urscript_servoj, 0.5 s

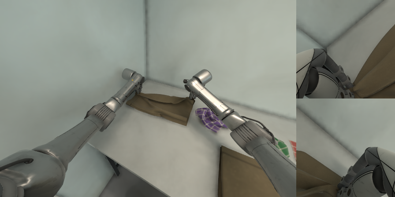R joints 55 28 -39 72 29 -81 52, 816 -209 889, -8 3 -100, 97 -23 -8, 0, tips 17 41 135, 23 57 136, 6 58 135, -11 52 132. L joints 58 16 -20 50 27 -64 4, 870 204 851, 0 7 -100, -96 28 2, 0, tips 17 -41 135, 24 -57 136, 5 -56 136, -11 -51 132. Torso joints 705. Base. Head 9 40. Camera 142 12 1412, 75 11 -65, 15 -99 0
servoj([0.9651, 0.4800, -0.6763, 1.2549, 0.4996, -1.4138, 0.9109]) # right
rq_move(255) # right
set_thumb([0.017, 0.041, 0.135]) # right
set_index([0.023, 0.057, 0.136]) # right
set_middle([0.006, 0.058, 0.135]) # right
set_ring([-0.011, 0.052, 0.132]) # right
servoj([1.0037, 0.2810, -0.3544, 0.8735, 0.4737, -1.1140, 0.0679]) # left
rq_move(255) # left
set_thumb([0.017, -0.041, 0.135]) # left
set_index([0.024, -0.057, 0.136]) # left
set_middle([0.005, -0.056, 0.136]) # left
set_ring([-0.011, -0.051, 0.132]) # left
set_torso([0.705])
set_base([0.000, 0.000, 0.0000])
set_head([0.1503, 0.7005])

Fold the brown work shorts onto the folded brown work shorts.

servoj([1.0251, 0.4040, -0.6948, 0.9876, 0.5217, -1.3240, 0.9057]) # right
set_thumb([0.021, 0.076, 0.119]) # right
set_index([0.021, 0.036, 0.128]) # right
set_middle([0.006, 0.048, 0.130]) # right
servoj([1.0330, 0.2685, -0.3666, 0.7788, 0.5006, -1.0709, 0.0287]) # left
set_thumb([0.021, -0.074, 0.119]) # left
set_index([0.021, -0.038, 0.127]) # left
set_middle([0.005, -0.045, 0.131]) # left
set_head([0.1522, 0.7021])
